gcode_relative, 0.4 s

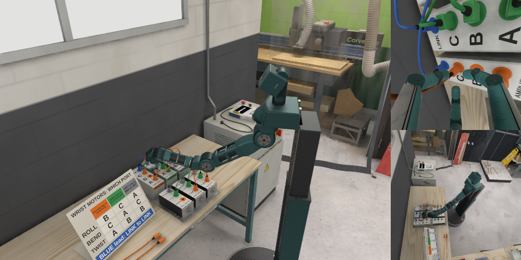R 763 -70 169, 50 -15 -85, -33 88 -35, 32, tips 0 -24 152, 21 12 152, -21 12 152. Base. Camera 87 1326 1252, 22 -85 -48, -97 -24 -2

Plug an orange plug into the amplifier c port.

G91 G1 X-17.5 Y8.1 Z22.7 A0.0 B0.0 C0.0 S32.7
M100 (thumb) 0.0 -0.6 1.0
